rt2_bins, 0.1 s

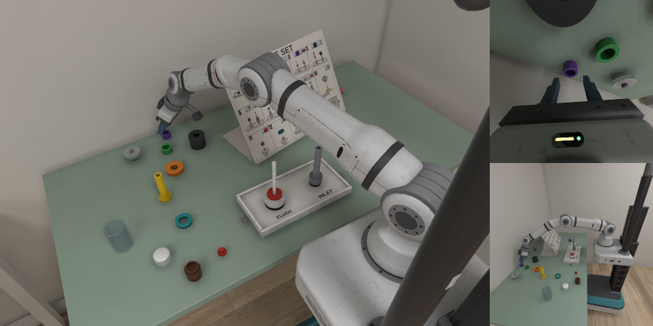R 833 313 850, 37 34 -87, -68 73 0, 46. Base. Camera -195 442 1627, 66 -27 -70, -43 -90 -7

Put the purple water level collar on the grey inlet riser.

0 128 128 123 128 128 128 149 128 128 128
